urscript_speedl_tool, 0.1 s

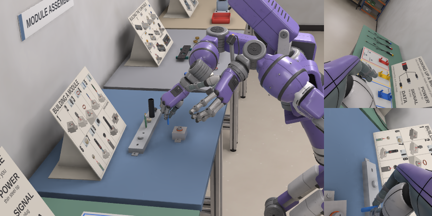R -19 896 1896, -29 90 33, -79 -3 -62, 0, tips 15 36 124, 16 54 126, 6 45 63, -11 43 56. L 61 616 1408, -89 43 13, 2 -26 96, 96, tips 15 12 123, 21 -106 124, 4 -106 125, -13 -107 122. Base. Camera 988, -2 41 91, 100 5 0

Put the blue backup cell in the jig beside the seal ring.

speedl(in_tool([0.080, -0.102, -0.044, -0.07, -0.02, 0.01]), a=5) # right
rq_move(255) # right
set_thumb([0.000, 0.000, 0.000]) # right
set_index([0.000, 0.000, 0.000]) # right
set_middle([0.000, 0.000, 0.000]) # right
set_ring([0.000, 0.000, 0.000]) # right
speedl(in_tool([0.000, 0.000, 0.000, 0.00, 0.00, 0.00]), a=5) # left
rq_move(0) # left
set_thumb([0.000, 0.000, 0.000]) # left
set_index([0.000, 0.000, 0.000]) # left
set_middle([0.000, 0.000, 0.000]) # left
set_ring([0.000, 0.000, 0.000]) # left
set_base([0.000, 0.000, 0.00])
